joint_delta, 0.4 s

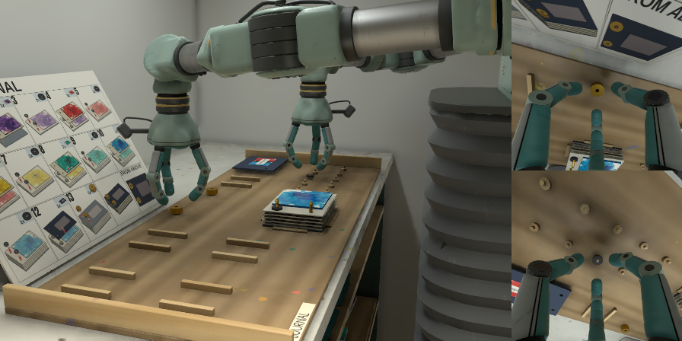R joints 73 52 -79 107 -136 109 109, 473 -280 51, 0 0 -100, 0 100 0, 42, tips 0 -29 147, 25 14 147, -25 15 146. L joints 84 1 -92 36 -123 100 -39, 651 55 50, 0 0 -100, 72 -69 0, 48, tips 0 32 147, 27 -16 147, -28 -16 147. Torso joints 339. Base. Camera 201 937 325, 31 -92 -23, -95 -32 0

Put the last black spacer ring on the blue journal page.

R491498500498496492504501t500500500i500500499m500500500 L500500500500500500500499t500501500i500500500m500500500 B500500500
